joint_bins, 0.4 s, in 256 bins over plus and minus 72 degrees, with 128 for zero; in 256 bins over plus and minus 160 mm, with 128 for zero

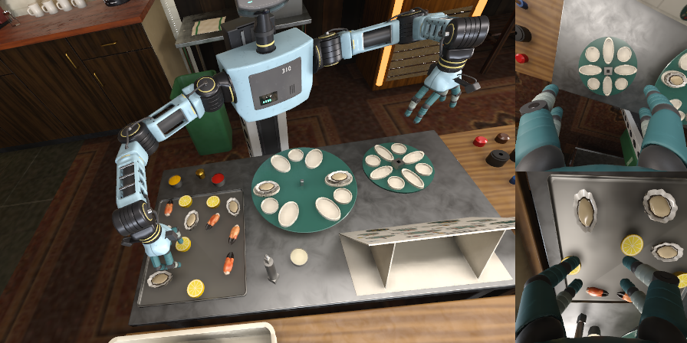R joints 70 78 -65 79 -94 94 17, 455 -529 128, 0 1 -100, -95 30 1, 57, tips 19 -37 131, 19 37 131, -19 36 131, -19 -36 131. L joints 110 68 -88 98 -80 109 -59, 451 354 273, 0 0 -100, 0 -100 0, 112, tips 19 66 131, 19 -66 131, -19 -66 131, -19 66 131. Torso joints 659. Base. Camera 864 -310 824, -63 14 -77, 39 91 -15

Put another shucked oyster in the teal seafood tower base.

130 117 129 91 121 126 101 131 128 128 128 128 128 128 128 128 128 128 128 128 128 128 128 128 128 128 128 255 128 128 128 128 128 128 128 128 128 128 128 128 128 128 128 128
